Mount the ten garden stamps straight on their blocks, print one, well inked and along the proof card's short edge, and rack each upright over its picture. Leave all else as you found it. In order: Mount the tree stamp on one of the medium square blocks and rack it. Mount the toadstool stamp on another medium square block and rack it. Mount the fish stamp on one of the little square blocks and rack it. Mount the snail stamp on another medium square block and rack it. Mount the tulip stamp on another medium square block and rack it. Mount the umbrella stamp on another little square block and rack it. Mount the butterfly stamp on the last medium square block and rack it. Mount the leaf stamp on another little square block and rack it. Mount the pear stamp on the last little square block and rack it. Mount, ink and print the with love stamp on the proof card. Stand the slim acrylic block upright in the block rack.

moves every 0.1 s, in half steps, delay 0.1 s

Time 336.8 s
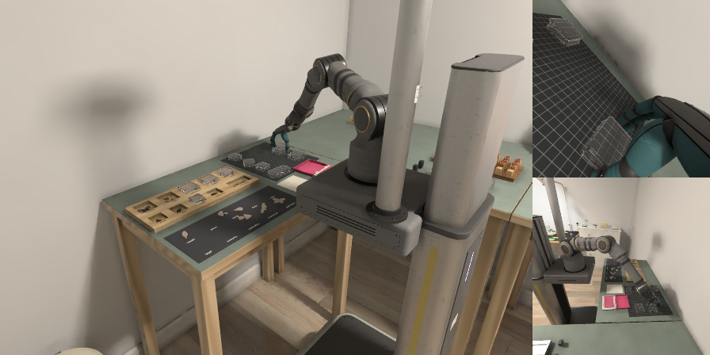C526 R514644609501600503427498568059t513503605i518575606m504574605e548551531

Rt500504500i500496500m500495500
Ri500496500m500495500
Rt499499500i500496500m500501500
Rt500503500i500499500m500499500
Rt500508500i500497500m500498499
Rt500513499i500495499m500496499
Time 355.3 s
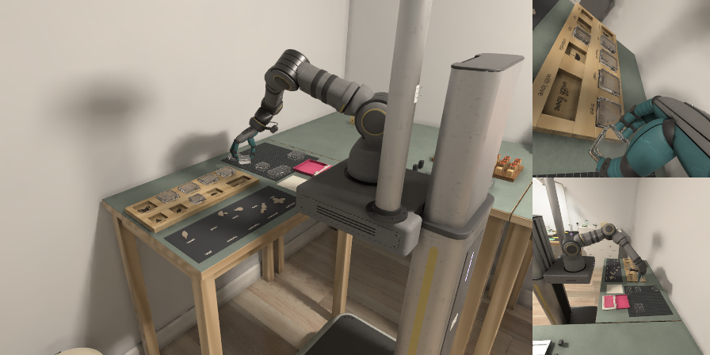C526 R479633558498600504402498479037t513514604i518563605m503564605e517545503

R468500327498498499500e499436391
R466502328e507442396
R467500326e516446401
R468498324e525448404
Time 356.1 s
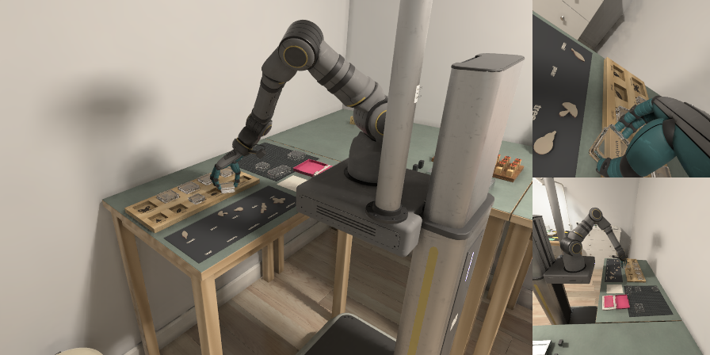C526 R468633502498600503402499478037t513514604i518563605m503564605e520526470

R487496411
R493498445
R497498473
hold
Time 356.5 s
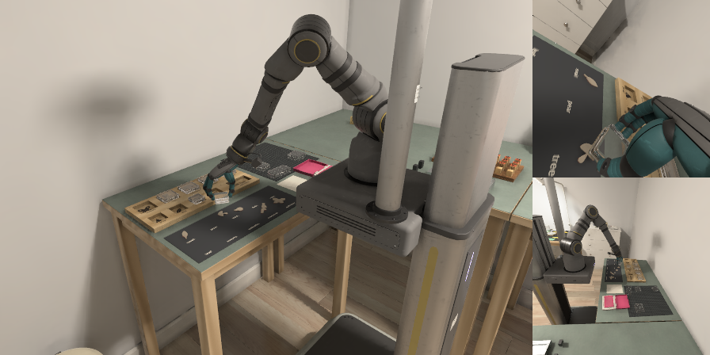C526 R466632487498600503402499478037t513514604i518563605m503564605e524522462

hold
hold
R502516501
R503536502
R504552500
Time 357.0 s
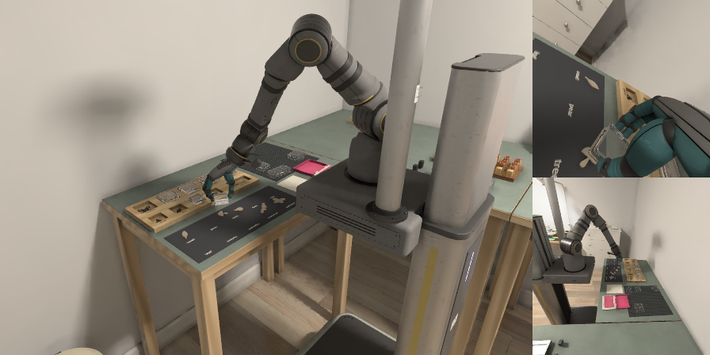C526 R466633487498600503402499478037t513514604i518563605m503564605e523524462

R503556499
R502546501
R502536501
hold
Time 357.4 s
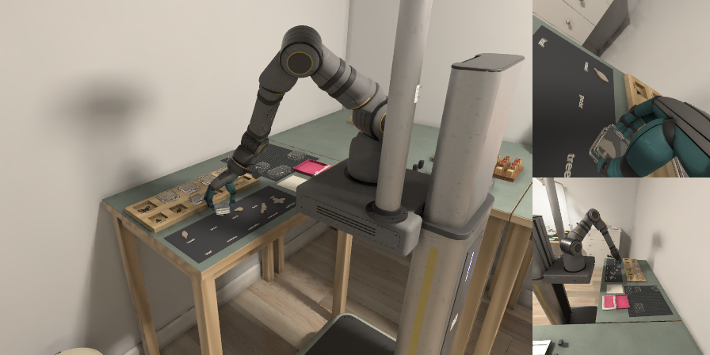C526 R466641487498600503402499478037t513514604i518563605m503564605e519529461

R502506501t499512498
R502486501503500502500
R501468505508504502500
R493446528512526503500
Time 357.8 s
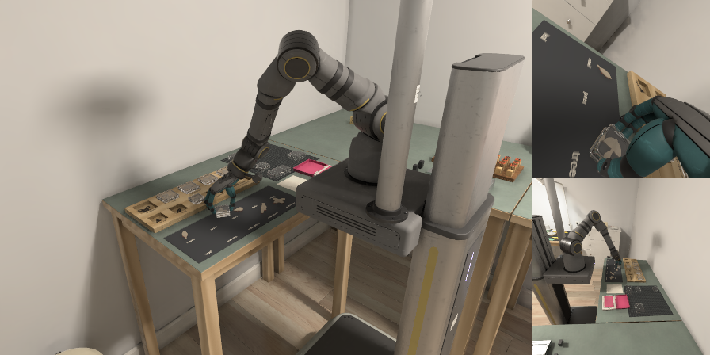C526 R466643487498600503402499478037t512514604i518563605m503564605e517530461

R481434556513554501500
R471446587514582499500
R462468605513602498500t502512498
R459488615510610499500
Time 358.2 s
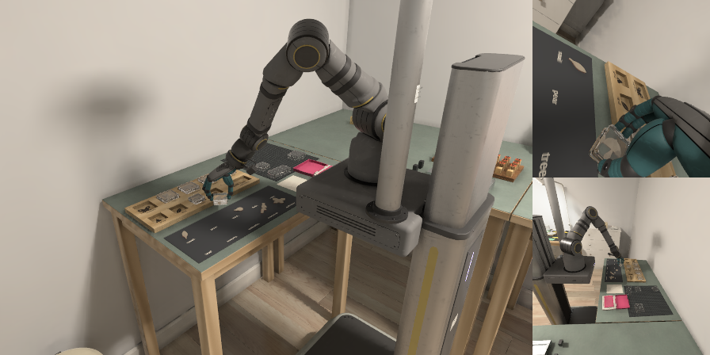C526 R464634493499599511400499501037t512514604i518563605m503564605e523524459

R457502614505608499500
R466516598503590499500
R475526576502568501500e461544528
R486530545502542501500
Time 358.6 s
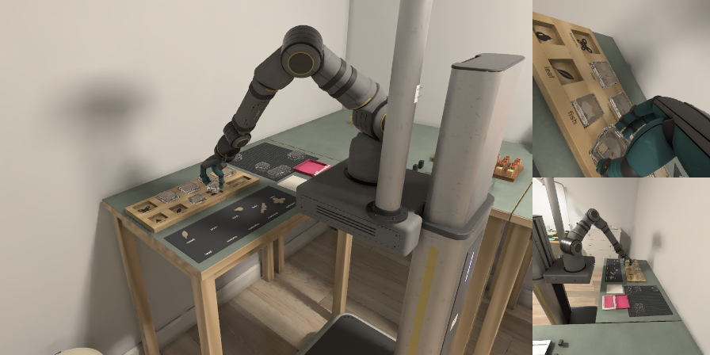C526 R457634510508599513417499555037t513513604i518563605m503564605e519529461

R493526524
R498518508
hold
hold
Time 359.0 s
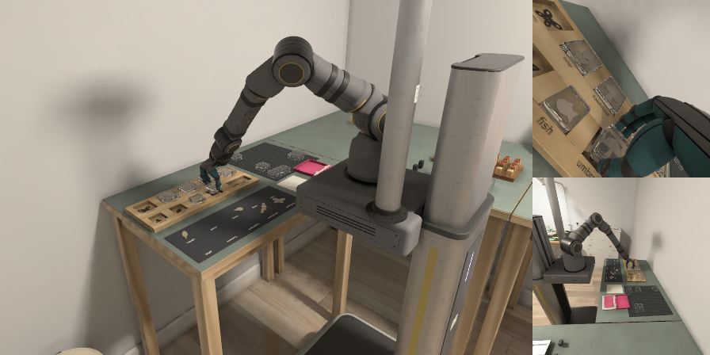C526 R455638516510599512428499570037t513513604i518563605m503564605e515534463

R501500503
hold
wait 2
R502502501501500498500
R502508501
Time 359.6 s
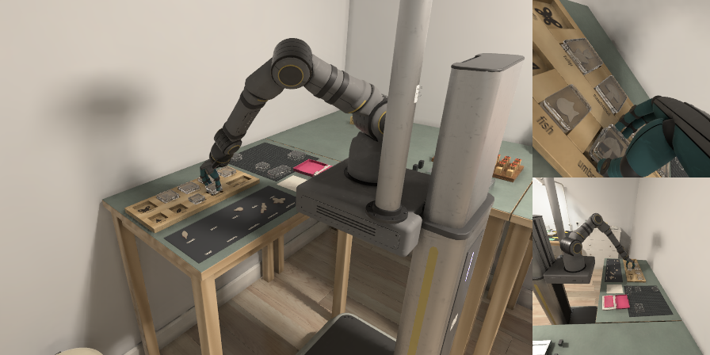C526 R455639516509599512428498570037t513513604i518563605m503564605e514534463

R499512497
R498514496
R500512500491500508500
R506510506484500516500
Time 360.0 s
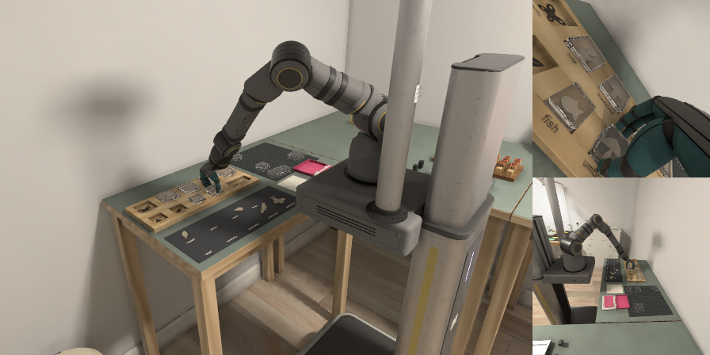C526 R454641515510599512428499570037t513514604i518563605m503564605e513536462

R508506507484500516500
hold
R503502502495500504500
R502500501
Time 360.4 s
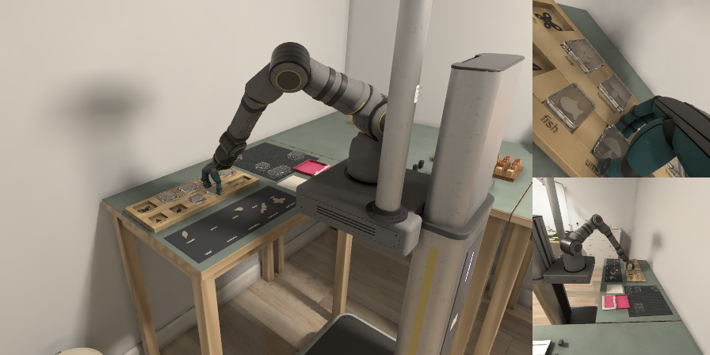C526 R455642516503600505428499570037t513514604i518563605m503564605e513536462

hold
hold
Rt500506500i499496500m500498500
Rt501500500i500499500m500499500
Rt500499500i500501500m500501500
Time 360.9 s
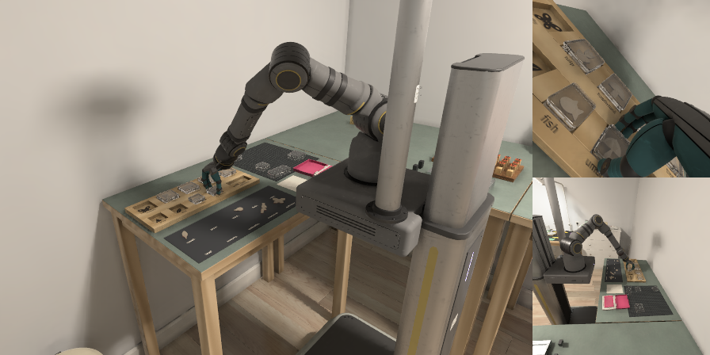C526 R455642516503600504428499570038t513514604i518564605m503564605e513536463

Rt500498500i500501500m500502500
Rt500498500i500502500m500502500
Rt500497500i500503500m500503500
Rt500491500i500509500m500508500
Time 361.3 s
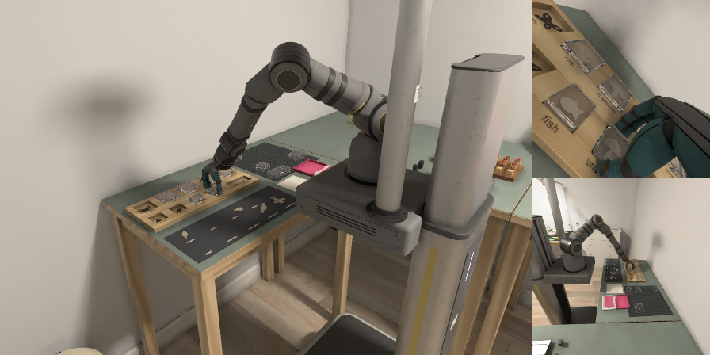C526 R455642516503600504428499570042t513512604i518566606m503566605e513536463

Rt500486500i500511500m500511500
Rt500489500
Rt500496500
hold
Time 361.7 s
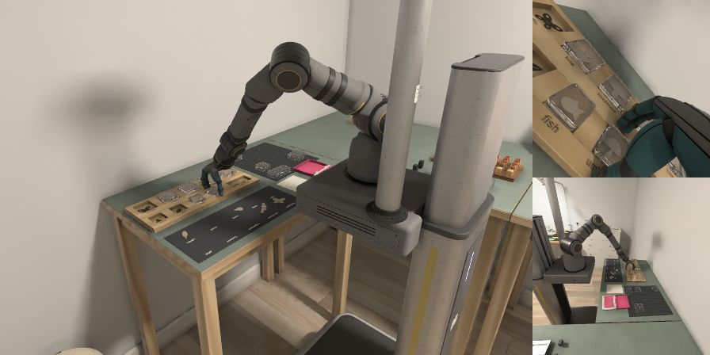C526 R455642516503600504428499570063t513500605i518576606m503576606e513536463

hold
R504490505
R510472510
R531460534499498502500
R565460568
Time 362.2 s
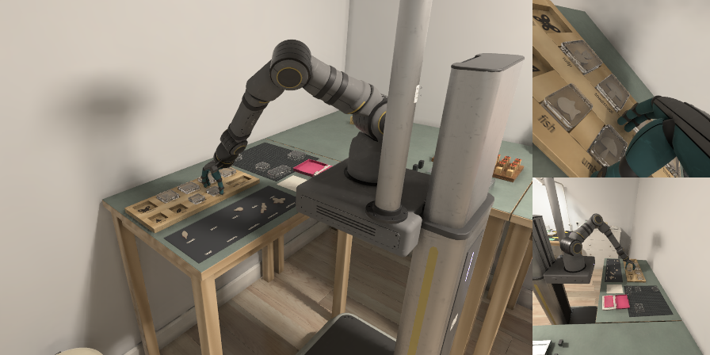C526 R456640516502600504428499570064t513501605i518577606m503577605e514535463

R597470600499496502500e516470540
R621484623497496501500
R630494635497496501500
R631500638497496501500
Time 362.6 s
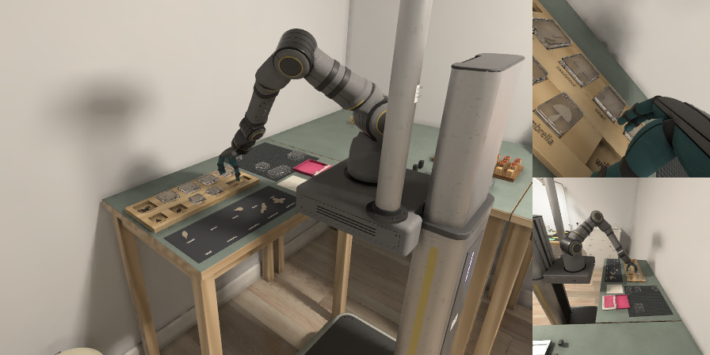C526 R470635532501600504427498568064t513501605i518577606m503577605e516530468

R631502638500494500500
R633500637
R635500638500494500500
R635496638
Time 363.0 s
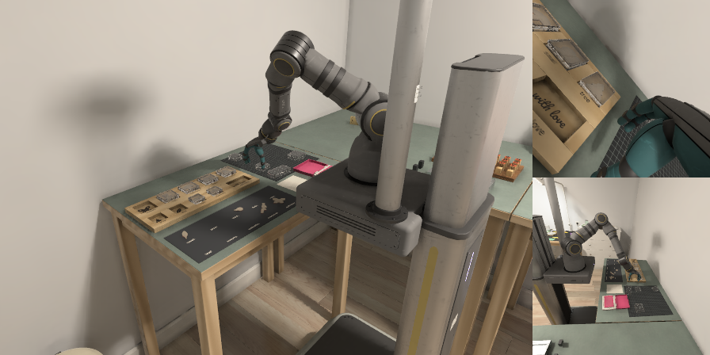C526 R491635554501600504425498566064t513501605i518577606m503577605e516532482

R637496639500496500500
R636494641500496500500
R632498636500496500500
R624502625500496500500
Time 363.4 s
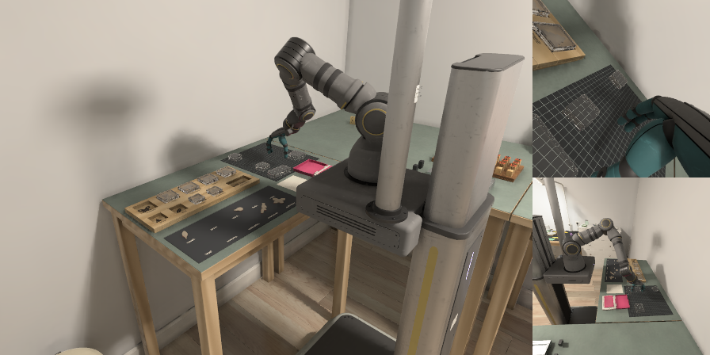C526 R513635576501600503423498564064t513501605i518577606m503577605e519537500

R604512599500496500500
R574522568
R542524538
R520516518
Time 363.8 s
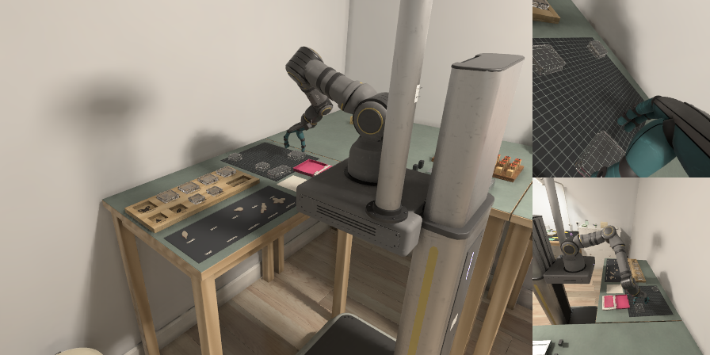C526 R529637592501600503422499562064t513501605i518577606m503577605e527545517

hold
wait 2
R500500500
R500502500
R498510499
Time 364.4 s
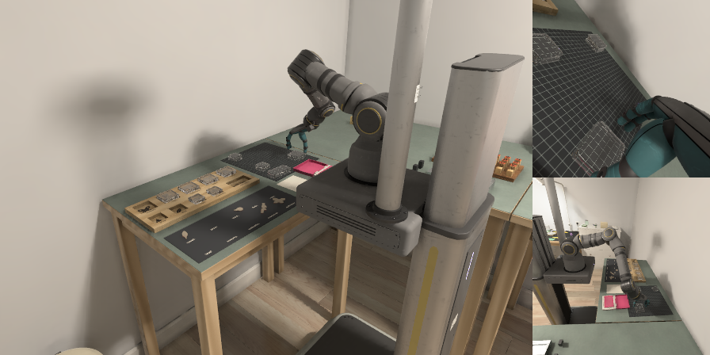C526 R530638593501600503422499562064t513501605i518577606m503577605e529547519

R497520501
R497528501
R497528501
R498522499
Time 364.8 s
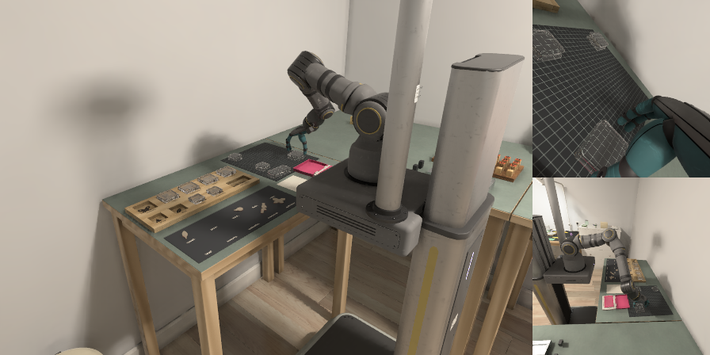C526 R530641593501600503422499562064t513501605i518577606m503577605e529549520

R498514499
R500508500
hold
hold
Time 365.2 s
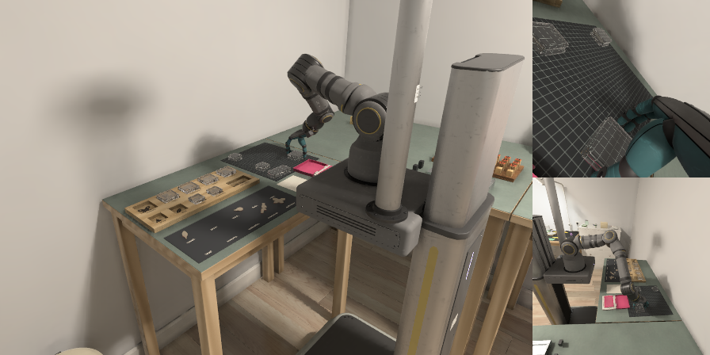C526 R530644593501600503422499562064t513501605i518577606m503577605e529550520

hold
R500498500t500502500i500499500m500497500
Rt500504500i500497500m500495500
Rt500504500
Rt500504500i500497500m500495500
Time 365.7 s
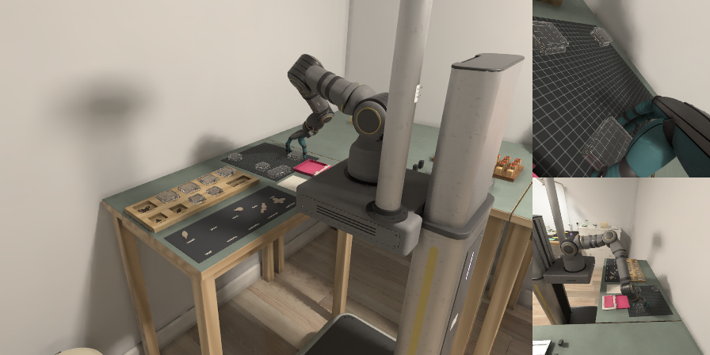C526 R530644593501600503422499562061t513502605i518576606m503575605e529550521

Rt500504500i500497500m500495500
Rt500504500i500497500m500495500
Rt500499500i500496500m501500500
Rt500499500m500501500
Ri500496500
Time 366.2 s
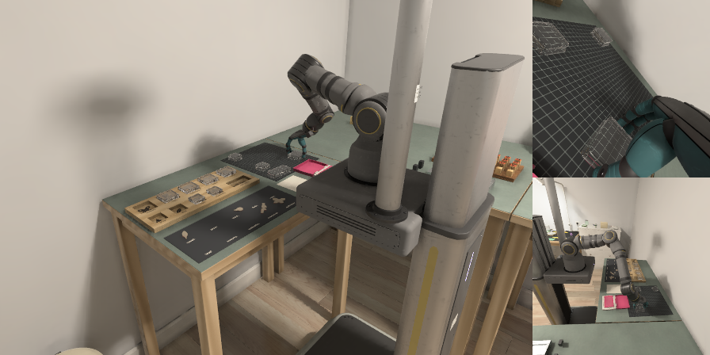C526 R530644593501600503422499562054t513505605i518572606m503571606e529550520

R499496502t500505500i500499500m500498500
R500482500t500510500i500497500m500496499
R498462496t501513500i500495500m500495499e493478484
R488442468500512500500e478450455
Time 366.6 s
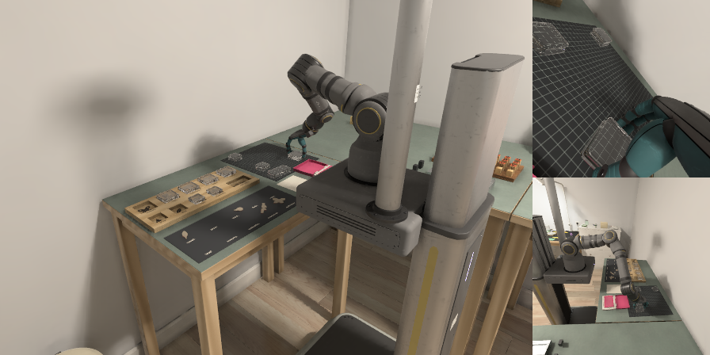C526 R530644593501600503422499562053t513505605i518571606m503571606e529550520

R475434432500526500500i500493499m500495499e464424419
R451448393500544500500t500511499e452410382
R433470364500556500500
R420490350500562500500i500494500
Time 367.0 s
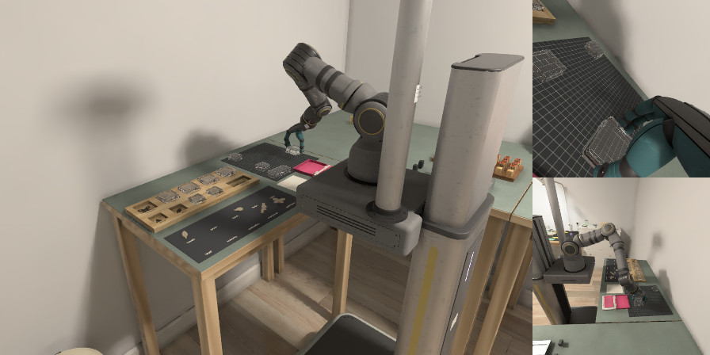C526 R526634585501600504429498571052t513506605i518570605m503571605e524540510

R417500344498562499500
R424502340498558499500
R433502336497556498500
R447502331497552498500e508484327
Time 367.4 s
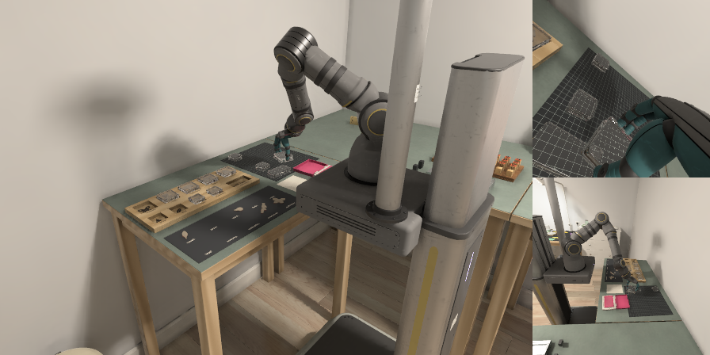C526 R512633561502600504457497590052t513506604i518571605m503571605e518530485

R459502326498548499500e527488333
R474500325500546500500e548482352
R486498328500544500500e570462395
R502496340500540500500e577450438
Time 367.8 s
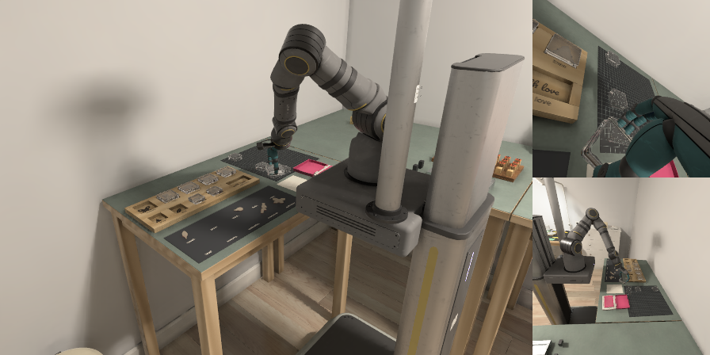C526 R504633534503600502483499599052t513506604i518571605m503571605e521527458

R512494359500536500500e572448472
R516494392500528500500e554460490
R513498425500520500500e535474499
R508500458e518486506
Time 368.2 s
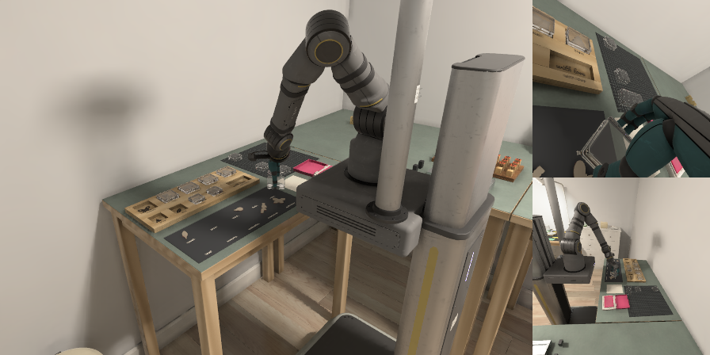C526 R505633510503600501504498600052t513506604i518571605m503571605e532520449

R504500481
hold
hold
hold
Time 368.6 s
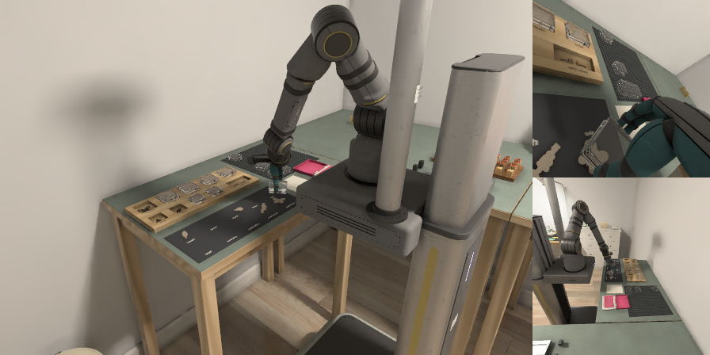C526 R506633504503600502509498600052t513506604i518571605m503571605e535518450

hold
hold
hold
R500500504
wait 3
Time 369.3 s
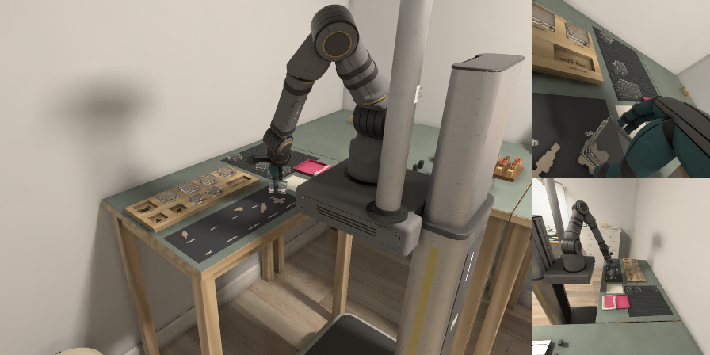C526 R505633505503600501509498600052t513506604i518571605m503571605e534518450

hold
R502516501500498500500
R503534502
R505548503
R505552503
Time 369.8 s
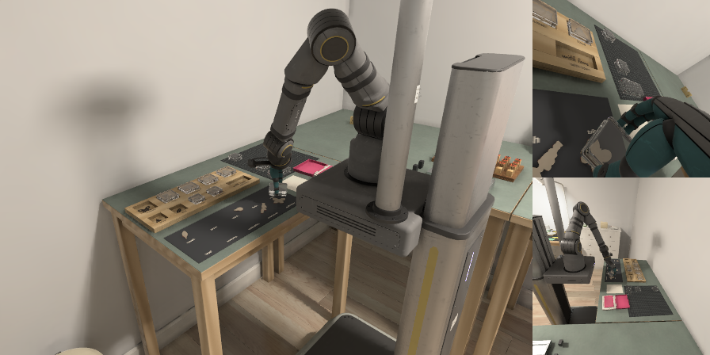C526 R506636505503600501508498600052t513506604i518571605m503571605e533520449

R503544502
R502534501
R502520501
R502506501
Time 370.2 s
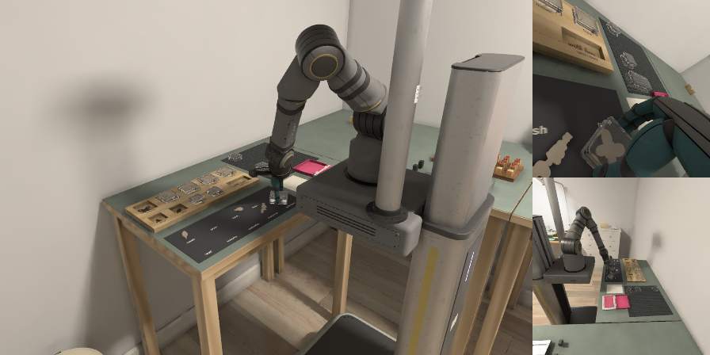C526 R506643505503600502508498600052t513506604i518571605m503571605e527527445

R502484501499498497500
R494464503500498493500
R455448511499494490500
R409442521499488490500
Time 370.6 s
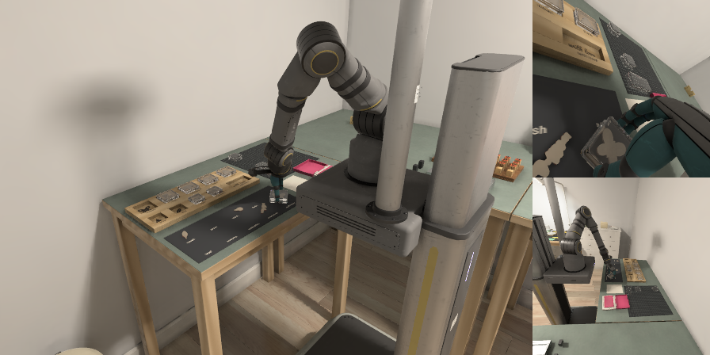C526 R506640505505600501507498600052t513506604i518571605m503571605e527525446

R363452525499480490500
R337466526499474490500
R324482521500468493500
R320492516500464496500e441552535
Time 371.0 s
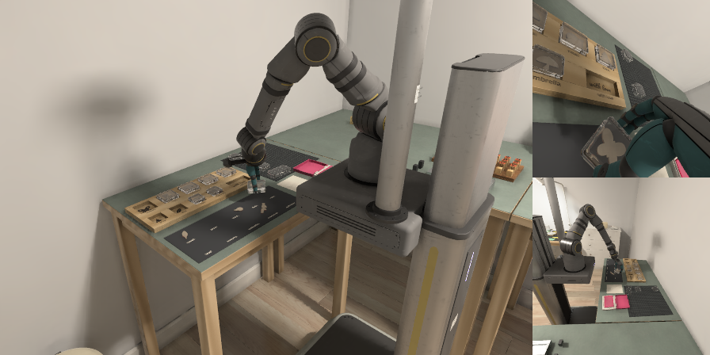C526 R485633508511599502496499600052t513506604i518571605m503571605e526522458

R321496510500456500500
R322498504500450500500
R321500498501440503500
R321502494501434503500
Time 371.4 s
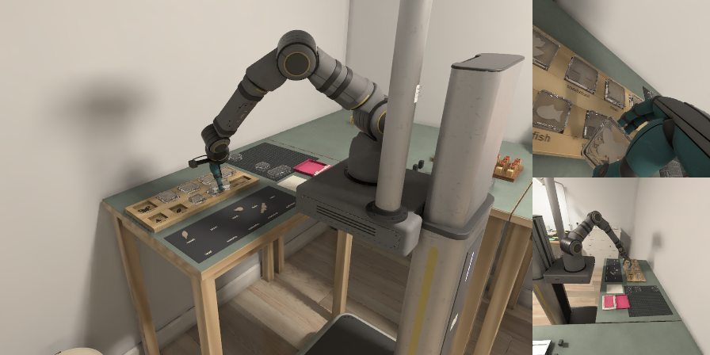C526 R453633509512599505469499595052t513506604i518571605m503571605e515533466

R331504488500430504500
R349502485498430503500
R385502487498440503500
R418500490501456503500
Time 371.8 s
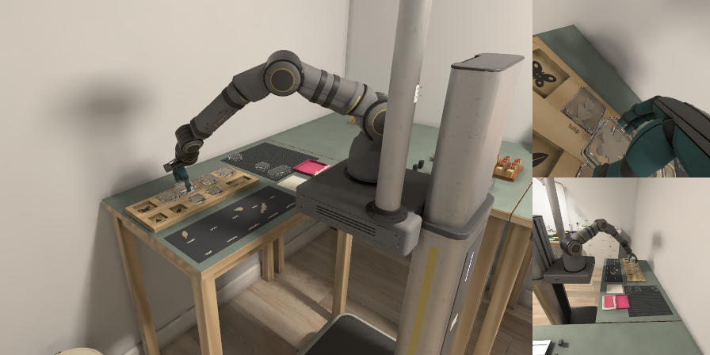C526 R431633508510599508440499580052t513506604i518571605m503571605e510541472

R453500494501474503500
hold
R494500499499494502500
hold
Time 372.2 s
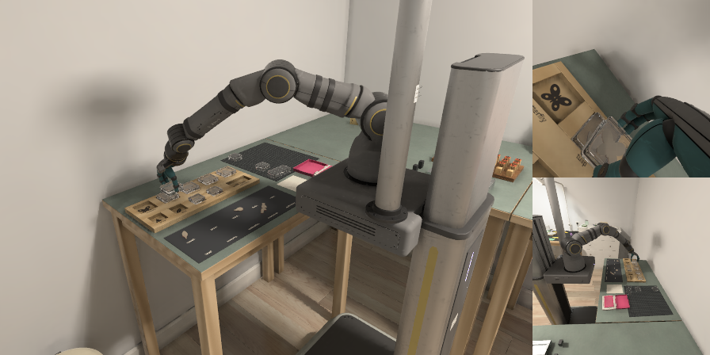C526 R423633507508599510428499570052t513507604i518571605m503571605e508547477

hold
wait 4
R503498499
hold
hold
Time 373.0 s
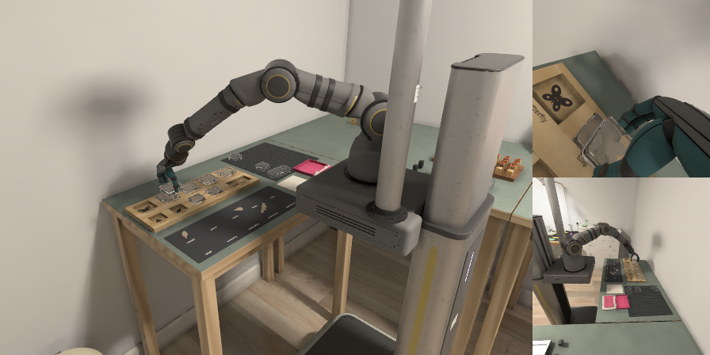C526 R423633507507599510428499569052t513507604i518571605m503571605e508546477

R500498500
hold
hold
B501504500
B504516500
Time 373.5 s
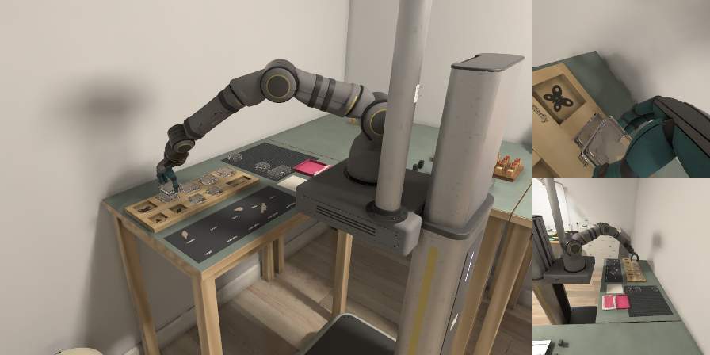C526 R423633506507599510428498569052t513506604i518571605m503571605e507546476

Ri499494499m501496500 B507532500
B510544500
B511547500
B509540500
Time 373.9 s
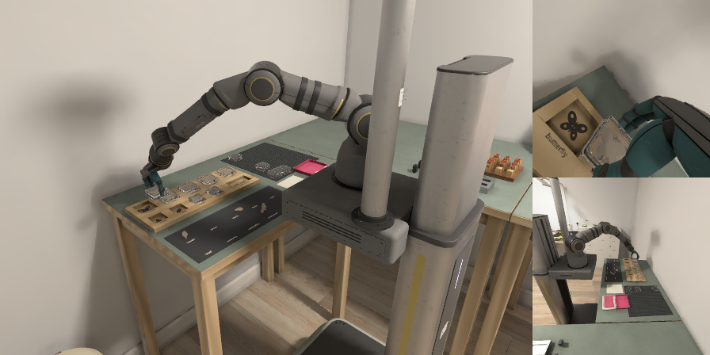C526 R411633499507599510428498569052t513507604i517571605m504571605e498546470

B506526500
hold
hold
hold
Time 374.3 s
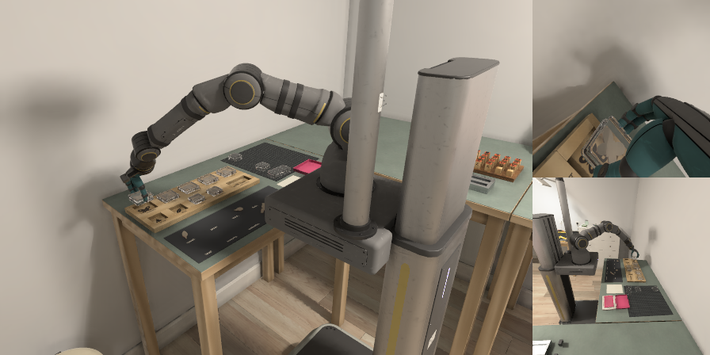C526 R403633494507599510428499569052t513507604i517571605m504571605e488546464

hold
hold
hold
hold
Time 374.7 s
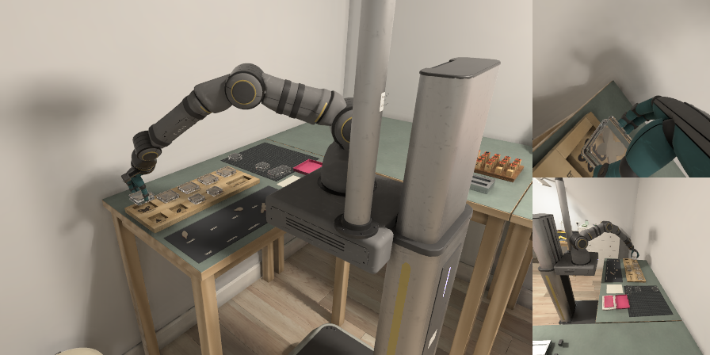C526 R403633494507599510428499569052t513507604i517571605m504571605e488546464

R503512502
R507526504
R506532506
R504530505
R501520503
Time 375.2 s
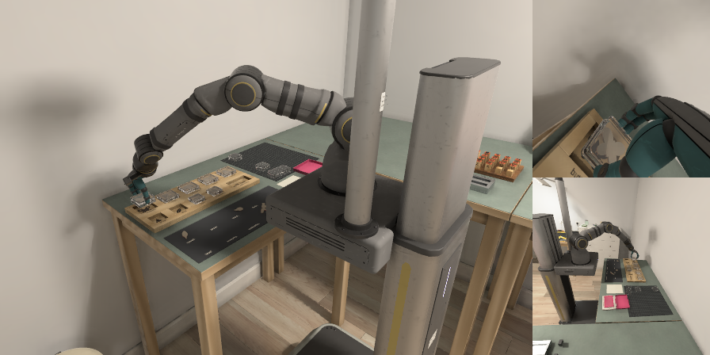C526 R404636494507599510428499569052t513507604i517571605m504571605e488548464

hold
hold
hold
hold
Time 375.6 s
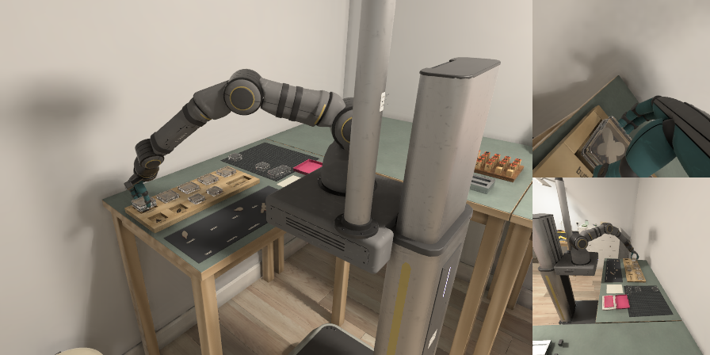C526 R404639494507599510428498569052t513507604i517571605m504571605e487550464

R502498501503502495500
R502500501507502492500
R502502501
R502506501505500496500
R500508500
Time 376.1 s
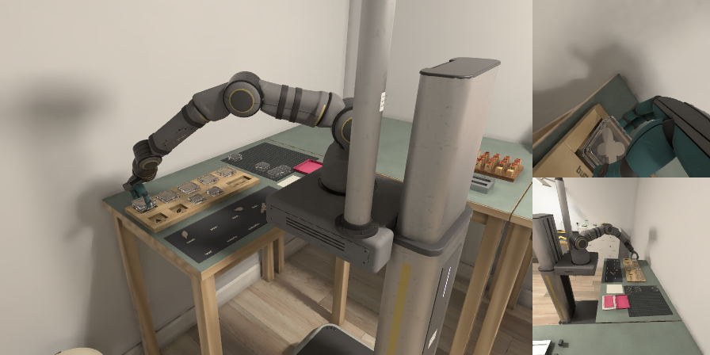C526 R404639494510599512428499570052t513507604i517571605m504571605e487551464

R498512499500500500500
R500512500495500504500
R504512505491500508500
R506506506491500508500
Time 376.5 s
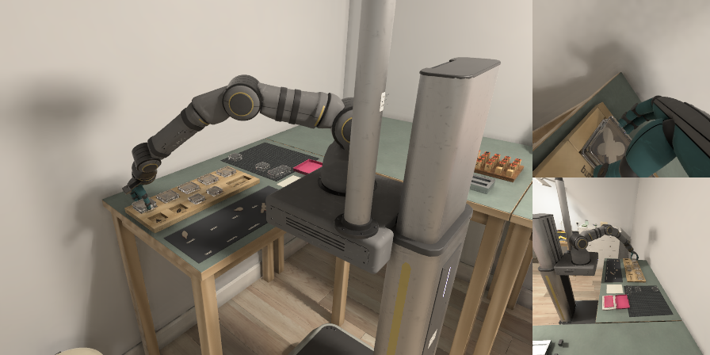C526 R404641494511599512428499570052t513507604i517571605m504571605e486553463

hold
hold
R502502501499500502500
hold
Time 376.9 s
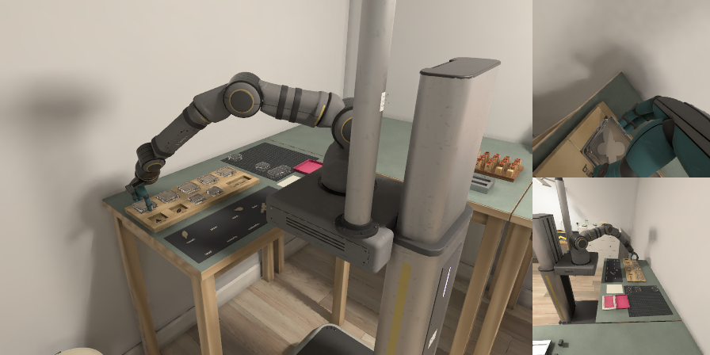C526 R404642494507599508428499570052t513507604i517571605m504571605e487551464

hold
hold
Rt500505500i500497500m500497500
Rt501500500i500499500m500499500
Rt500499500i500501500m500501500
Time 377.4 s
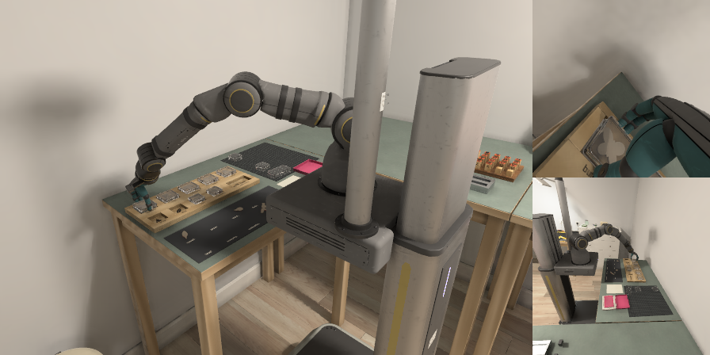C526 R404642494507599508428499570052t513507604i517571605m504571606e487551464

Rt500498500i500502500m500502500
Rt500498500i500502500m500503500
Rt500496500i500503500m500503500
Rt500494500i500505500m500504500
